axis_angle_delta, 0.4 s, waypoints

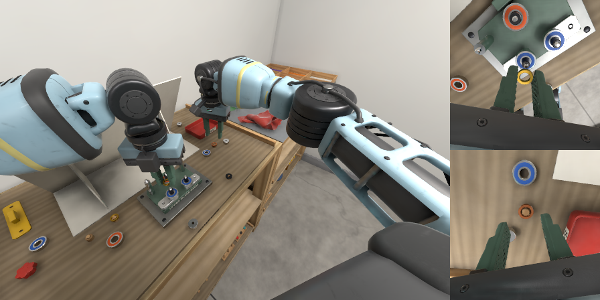R 682 -153 937, 0 0 -100, 63 78 0, 40. L 481 25 978, 0 0 -100, -32 -95 0, 19. Base. Camera 202 -28 1290, 71 -25 -66, -33 -94 0

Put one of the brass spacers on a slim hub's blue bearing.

right position: 0.2 0.2 -4.0; rotation: -0.27 0.78 0.57 0.1; gripper: 4.0
left position: 0.2 -0.2 -2.8; gripper: 0.0
base: 0.0 0.0 0.0
